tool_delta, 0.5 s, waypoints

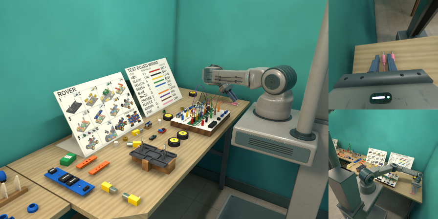R 482 577 1617, 61 68 -41, -56 1 -83, 21. Base. Camera 609, 1 38 93, 100 -2 0

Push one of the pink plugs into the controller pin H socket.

R486500516501501499500 B500500500
